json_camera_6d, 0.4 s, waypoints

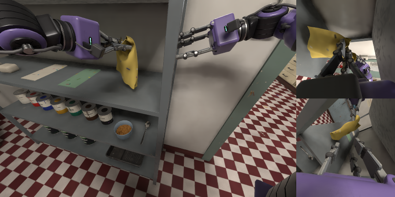R 118 -183 413, -92 16 35, -14 -99 8, 40. L -95 -191 394, 57 -27 78, 16 -89 -43, 0. Camera 1230, 0 -78 -62
{"right": {"position": [0.118, -0.183, 0.413], "rotation": [-0.354, -0.020, -0.935, -0.144, -0.987, 0.076], "gripper": 0.040}, "left": {"position": [-0.095, -0.191, 0.394], "rotation": [-0.807, -0.370, 0.460, 0.163, -0.889, -0.428], "gripper": 0.000}}

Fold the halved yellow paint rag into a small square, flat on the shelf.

{"right": {"position": [0.118, -0.183, 0.413], "rotation": [-0.353, -0.020, -0.936, -0.145, -0.987, 0.076], "gripper": 0.040}, "left": {"position": [-0.095, -0.191, 0.394], "rotation": [-0.807, -0.370, 0.460, 0.163, -0.889, -0.428], "gripper": 0.000}}
